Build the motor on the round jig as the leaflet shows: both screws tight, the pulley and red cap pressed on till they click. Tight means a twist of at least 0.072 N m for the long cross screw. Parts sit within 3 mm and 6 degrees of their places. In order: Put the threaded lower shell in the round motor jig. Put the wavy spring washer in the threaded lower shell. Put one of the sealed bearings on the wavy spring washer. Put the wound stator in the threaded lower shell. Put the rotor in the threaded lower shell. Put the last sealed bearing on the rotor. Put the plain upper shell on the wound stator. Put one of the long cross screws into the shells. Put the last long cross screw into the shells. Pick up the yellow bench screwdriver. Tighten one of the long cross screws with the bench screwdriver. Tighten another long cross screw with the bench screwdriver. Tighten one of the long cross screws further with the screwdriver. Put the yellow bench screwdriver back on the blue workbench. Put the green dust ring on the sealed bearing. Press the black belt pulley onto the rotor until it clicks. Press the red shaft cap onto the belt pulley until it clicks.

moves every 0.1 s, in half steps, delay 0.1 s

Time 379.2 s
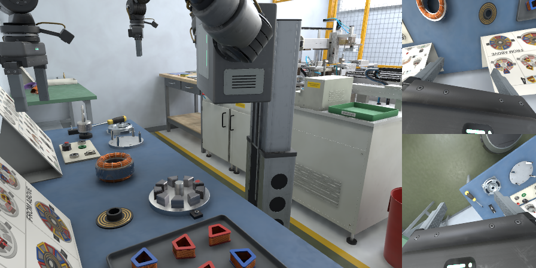C517 R426513616500600500513500401110e487431628 L406532406500600500513500401110e461448381

hold
B500500497
B500500488
B500500475
R503500504 B500500463
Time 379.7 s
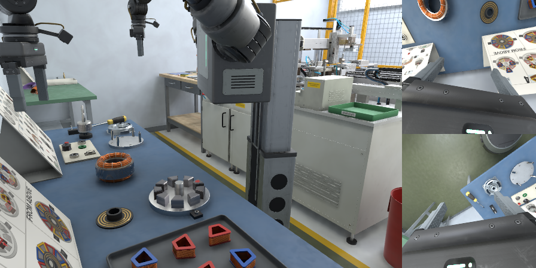C517 R429513619500600500511500401110e489431628 L404532409500600500511500401110e460448382

L499498506 B500500453
B500500444
B500500436
R502500501 B500500429
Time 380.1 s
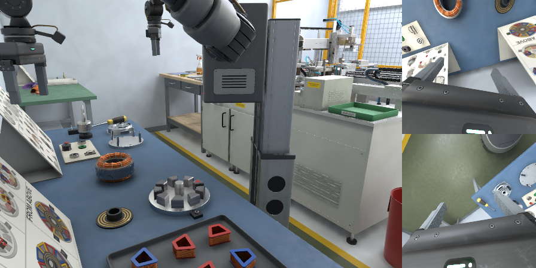C517 R448513634500600500496500400110e507431633 L392532430500600500496500400110e445448393

B500500425
L501500503 B500500422
R504500502 B500500423
B500500424
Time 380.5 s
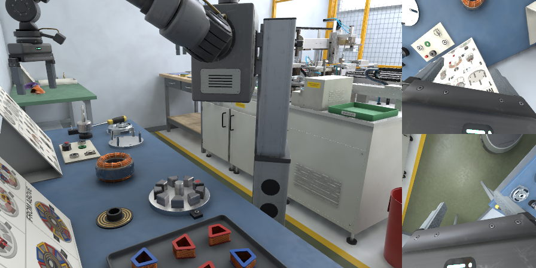C517 R480513650500600500473500404110e537431636 L380532464500600500473500404110e423449416

B500500427
B500500432
B500500439
R498500499 L499500497 B500500448
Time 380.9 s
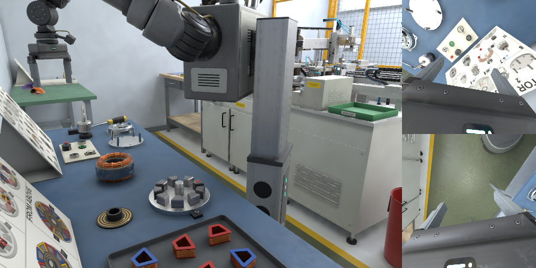C517 R514513658500600500453500412110e567431632 L376532498500600500453500412110e407449442

R496500498 B500500458
L497500496 B500500469
L498500495 B500500481
R496498498 B499500492
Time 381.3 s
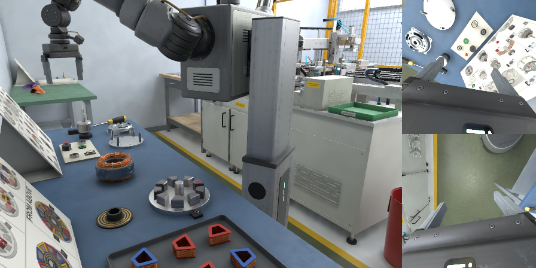C517 R532514659500600500443500418110e584432627 L377532516500600500443500418110e401449459

L498500495 B493500492
B483500483
L505496498 B471501470
R513498496 B460501457
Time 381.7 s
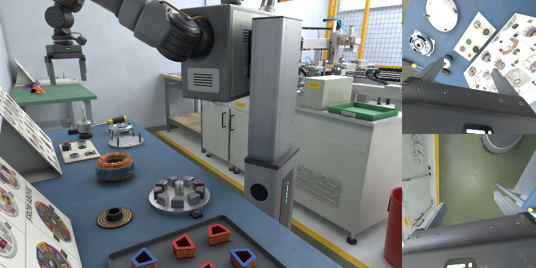C517 R544514655501600500439500421110e597431619 L381533520501600500439500421110e404449463

L513492500 B451502447
R512498495 L510494498 B444503440
B439504434
B435504431
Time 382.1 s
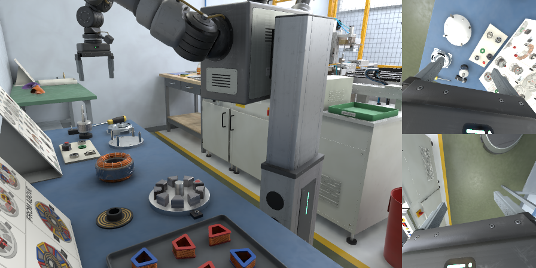C517 R592514635500600500426500433110e636431591 L408532533500600500426500433110e418449472

R500496496 B434504432
B435504432
B438504434
B443503441
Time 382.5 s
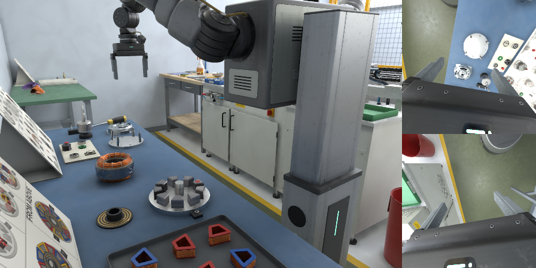C517 R640513602500600500414500450110e674431550 L439532539500600500414500450110e436449478

B450503449
B460502458
B470501469
R493502505 L494504503 B482501482
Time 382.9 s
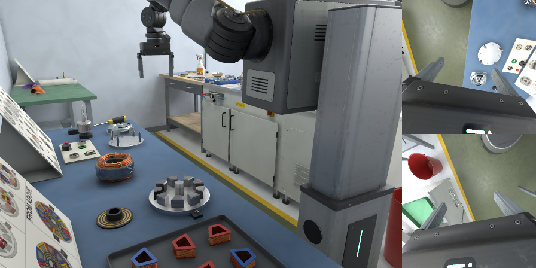C517 R665513577500600500408500461110e691431524 L457531539500600500408500461110e446448480

R492502507 B492501493
R493502510 L493504505 B495500505
L494504503 B489500516
B480500527
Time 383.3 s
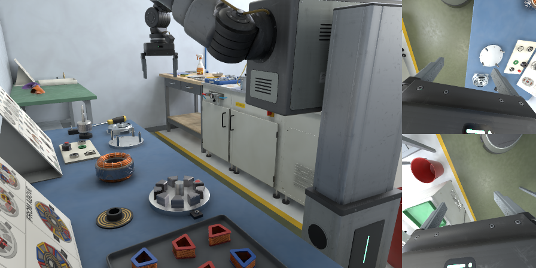C517 R667514574500600500408500461110e695431517 L459532537500600500408500461110e449448478

R501494489 L502496488 B472500538
B465499549
R499496493 L500496491 B458498559
B452497566
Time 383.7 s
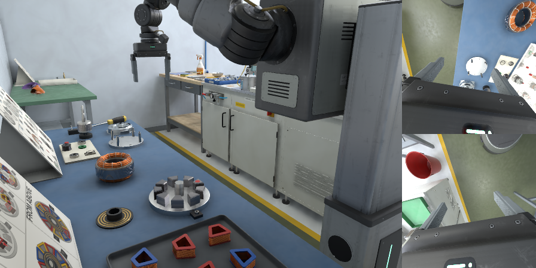C517 R654513570500600500414500449110e689431518 L453532504500600500414500449110e452449443

R497500501 L498500499 B448497571
L502498496 B445496575
B441496579
B440495580
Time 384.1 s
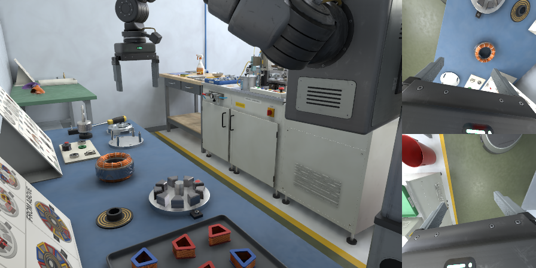C517 R636514563500600500426500433110e682431519 L452532460500600500426500433110e460449406

B440495580
B440495580
B443496575
B445496572
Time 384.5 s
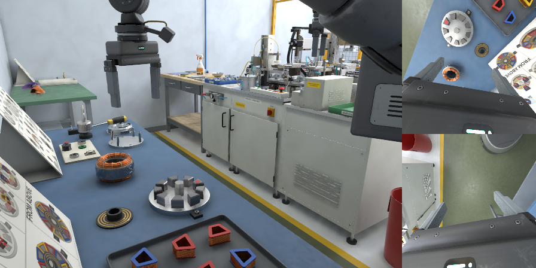C517 R618513549500600500444500417110e672431518 L463532405500600500444500417110e484449355

B449496566
B455497559
B461497551
B468498540
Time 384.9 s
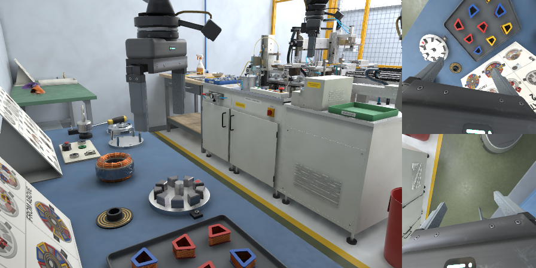C517 R605513534500600500463500407110e663431514 L485532360500600500463500407110e520449311

R497504505 L496502507 B475499530
B484499520
R500502504 B492499511
R498502504 L495502504
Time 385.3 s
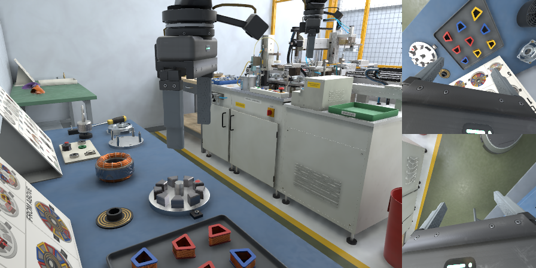C517 R602513529500600500469500405110e662431513 L494532348500600500469500405110e531449302

hold
hold
hold
hold
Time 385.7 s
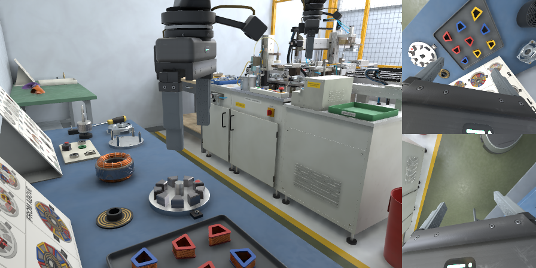C517 R602514529500600500469500405110e662431513 L493532348500600500469500405110e532449301

hold
hold
hold
hold
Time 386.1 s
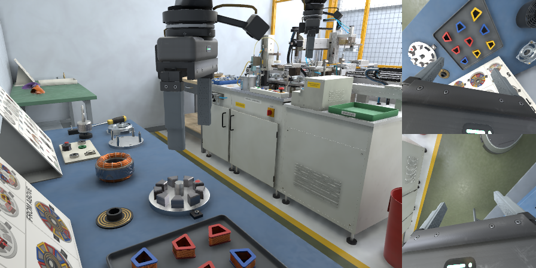C517 R602513529500600500469500405110e662431513 L493532348500600500469500405110e532449301

R502500501
R507502504499500502500
R512506506498502504500
R518512509495504504500
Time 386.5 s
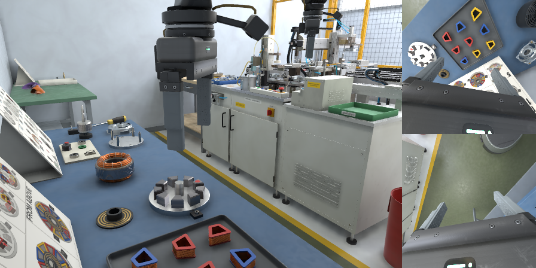C517 R603514530499600499468499405110e664432514 L493532348500600500469500405110e532449301

R523518512495504506500
R527524514491504509500
R529530513490504511500e547538518
R530538511488502510500
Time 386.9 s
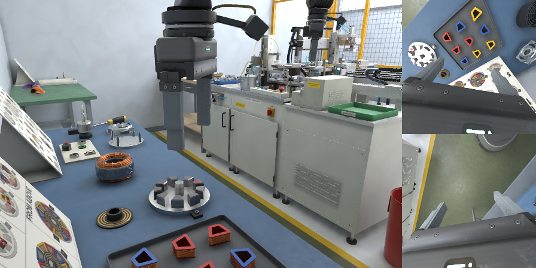C517 R608519532493600494466492406110e672439517 L493532348500600500469500405110e532449301

R528546508487502511500
R521554502486500513500
R516562495484498514500
R509570487481496515500
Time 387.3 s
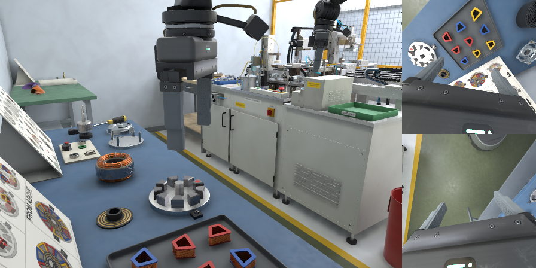C517 R612527533485598486467481408110e680448521 L493532348500600500469500405110e532449301

R499576477480492517500e533596533
R486580466480488517500e522606536
R472580454480484517500e507608535
R458578442480480517500e490606533
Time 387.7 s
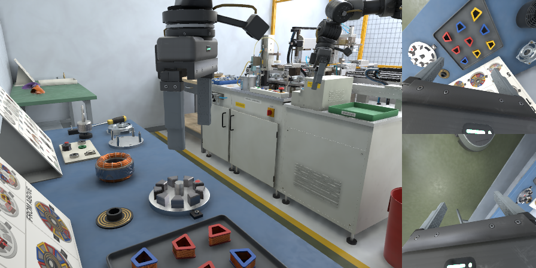C517 R611543528476593471476465410110e687467528 L493532348500600500469500405110e532449301

R445574431482476518500e471608530
R435566421485470517500e455600531
R426556412486466518500e436592528
R421548405489462517500e424586526
